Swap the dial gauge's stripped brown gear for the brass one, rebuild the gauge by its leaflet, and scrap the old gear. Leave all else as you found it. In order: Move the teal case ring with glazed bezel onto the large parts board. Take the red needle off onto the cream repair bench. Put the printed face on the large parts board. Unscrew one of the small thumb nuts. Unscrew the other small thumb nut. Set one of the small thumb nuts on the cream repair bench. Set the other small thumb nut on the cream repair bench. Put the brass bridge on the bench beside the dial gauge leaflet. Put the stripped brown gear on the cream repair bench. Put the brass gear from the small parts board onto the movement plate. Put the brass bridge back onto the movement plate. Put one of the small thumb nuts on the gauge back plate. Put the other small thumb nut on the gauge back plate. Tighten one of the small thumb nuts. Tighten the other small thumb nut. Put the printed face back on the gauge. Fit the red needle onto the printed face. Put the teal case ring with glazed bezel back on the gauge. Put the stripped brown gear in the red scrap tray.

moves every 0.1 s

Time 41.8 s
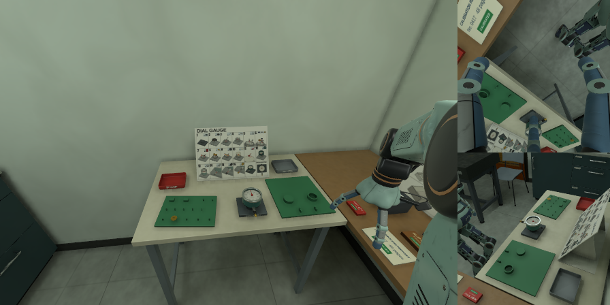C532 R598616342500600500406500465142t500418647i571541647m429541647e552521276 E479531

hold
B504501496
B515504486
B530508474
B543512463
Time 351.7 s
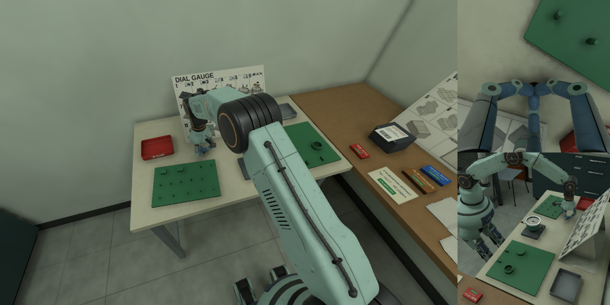C551 R466663386500600500402500481002t500492634i509505634m492505634e506562319 E483550

Rt500503496i495497494m505497494
hold
Ri495497496
Rm505497496
hold
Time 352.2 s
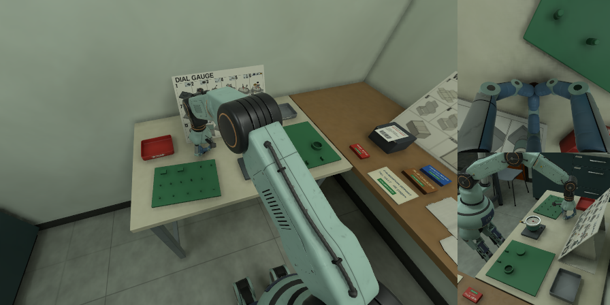C551 R466663386500600500402500481003t500492633i509505633m491505633e506562319 E483550

hold
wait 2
R499497500
R499495500
R500493500
R501492500
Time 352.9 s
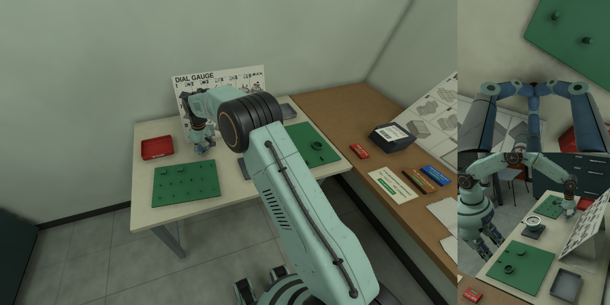C551 R466661386500600500402500481003t500492633i509505633m491505633e506561318 E483550

R500490500
R500489500
R500493499
hold
R500500500
hold
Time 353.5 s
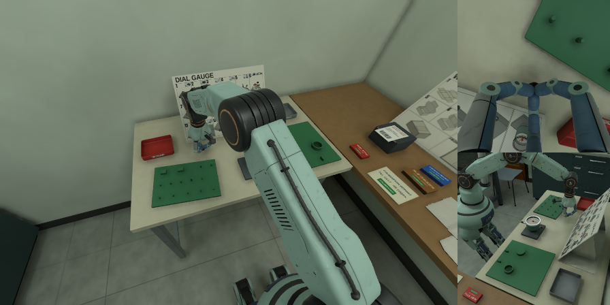C551 R466657386500600500402500481003t500492633i509505633m492505633e506559318 E483550

R500499500
R500494500
R500486500
R500474500
R498464500
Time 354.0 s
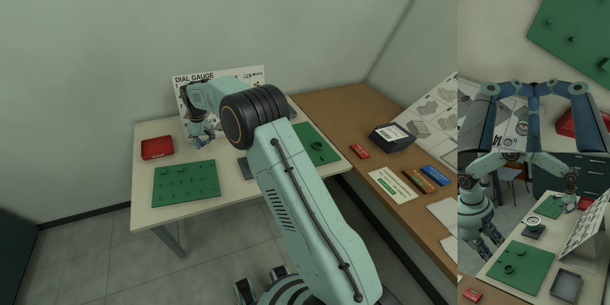C551 R466649386500600500402500481003t500492633i509505633m492505633e507556316 E483550

R489461501501499501500
R479465502503499502500
R464477503505500504500
R450488504507500506500
R441496504508500507500
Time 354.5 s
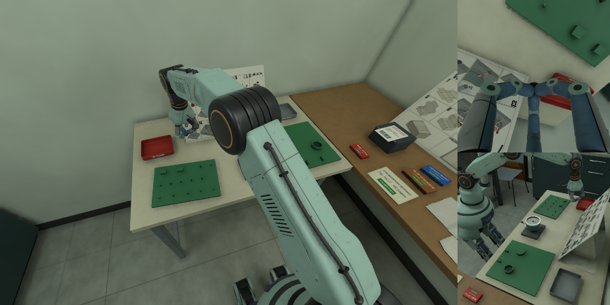C551 R447635388493599509402495480003t500492633i509505633m492505633e502555313 E483550

R438499504509500508500
R439501504509500509500
R439502504509500509500
R446508504508500507500
R457515503506500506500
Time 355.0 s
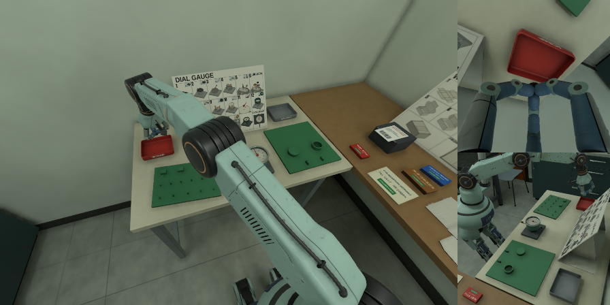C551 R416637390480595523404485478003t500492633i509505633m492505633e489572312 E483550

R474523502504500504500
R489526502
R497523501
R500517500
R500508501
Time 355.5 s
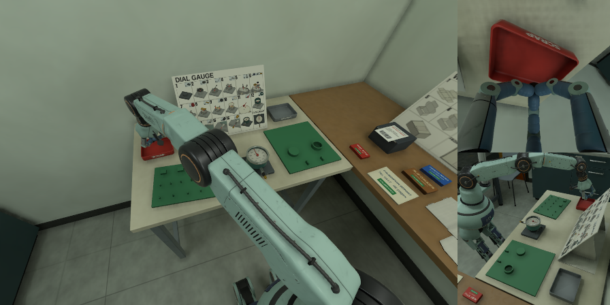C551 R411649390478594525404483478003t500492633i509505633m492505633e485581312 E483550

hold
hold
hold
R499508501
R498516502
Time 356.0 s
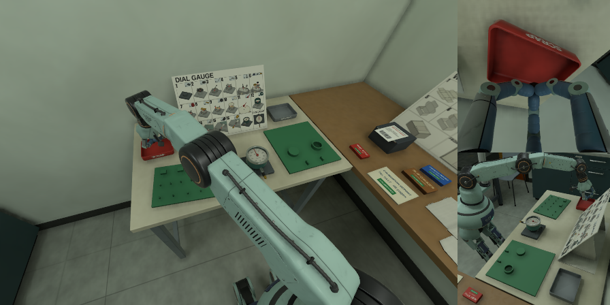C551 R411651391478594525404483478003t500492633i509505633m492505633e484582312 E483550

R498522503
R498522503
R499518501
R500513500t500503498i494497496m505497497
hold
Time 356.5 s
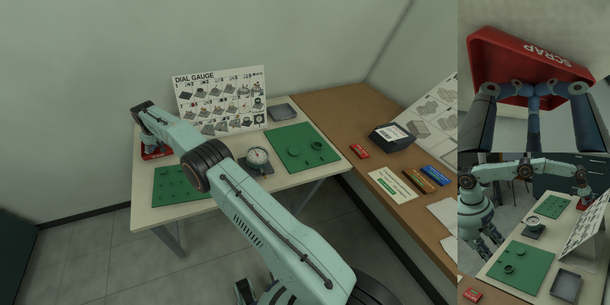C551 R410660392478594525404483478003t500492633i509505633m492505633e483590313 E483550

Ri495498497m504498498
R500500500t500501499i498499499m501499499
Rt500499500i501501500m499501500
Rt500496500i503502500m497502500
Rt500494500i505503500m495503500
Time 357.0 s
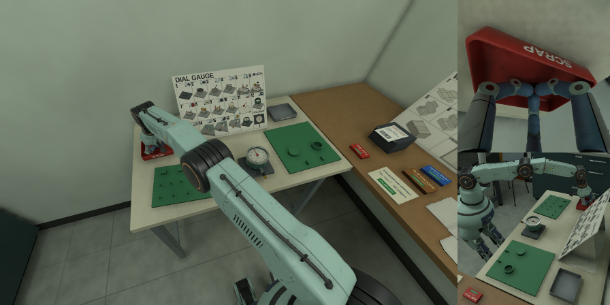C551 R410660392478594525404483478007t500489633i511506633m490506633e484590313 E483550

Rt500493500m495503500
hold
hold
hold
hold
R500493500
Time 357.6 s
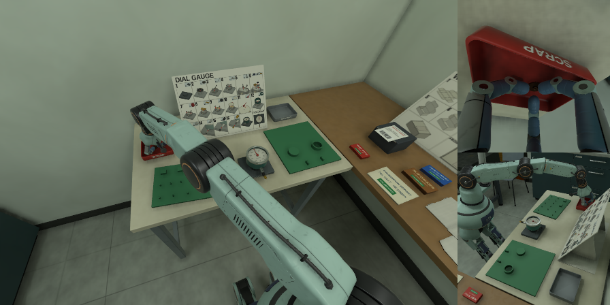C551 R410660392478594525404483478017t500483633i514508633m486508633e484590313 E483550

R501485499
R505475495
R509468490499500499500t500495500i505503500m495503500
R518465479496500497500t500484501i515509502m485509502
R526468469494500494500t500482506i518510507m482510507
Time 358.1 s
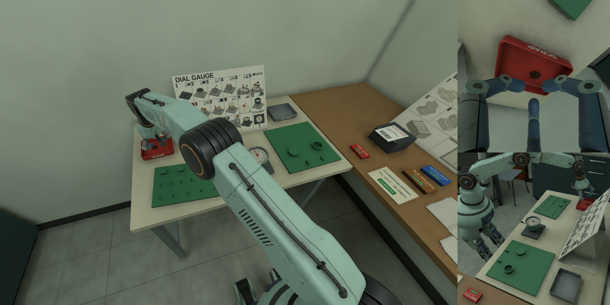C551 R416645385480595522404485478037t500473634i523513634m477514634e487571310 E483550

R531470464493500493500t500485507
R533471462492500493500
R532472463491500493500m498501501
R528476468492500493500t500498501i501501500
R520484477494500495500t500500499
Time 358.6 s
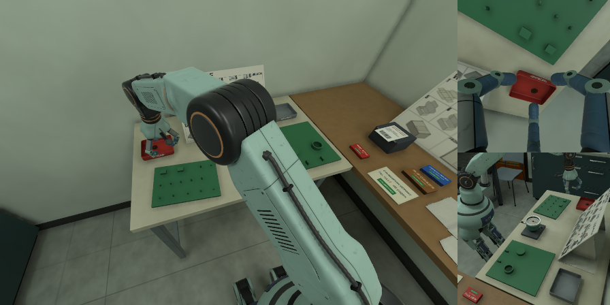C551 R433631366491599510402493480060t500461640i533519640m467519640e497546301 E483550

R512491486496500497500t500500499
R506496495
hold
R500500500
hold
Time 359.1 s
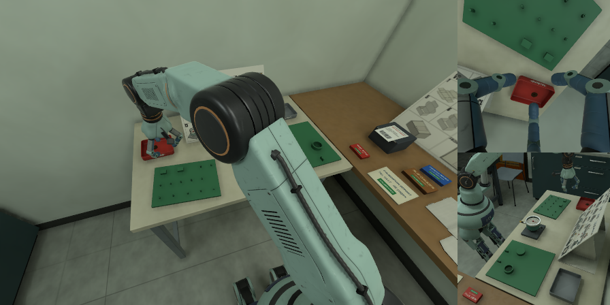C551 R435629364493599508402494480060t500462639i533519640m467519640e499543300 E483550

hold
hold
hold
hold
hold
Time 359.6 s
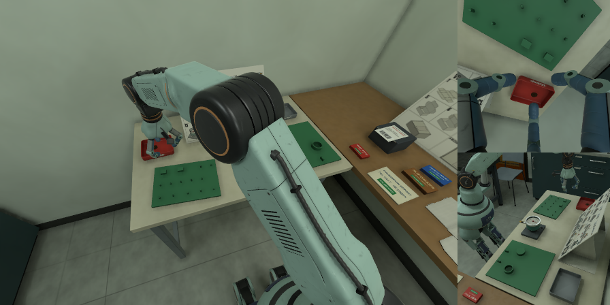C551 R435629364493599508402494480060t500462639i533519640m467519640e499543300 E483550

hold
hold
hold
hold
hold
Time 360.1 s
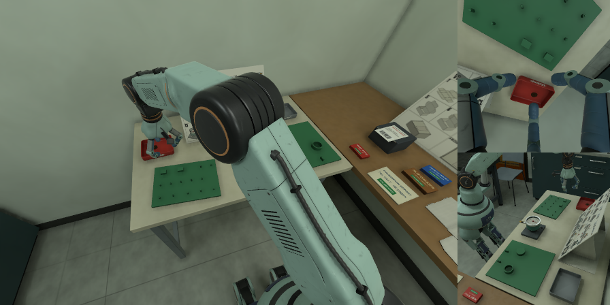C551 R435629364493599508402494480060t500462639i533519640m467519640e499543300 E483550

done
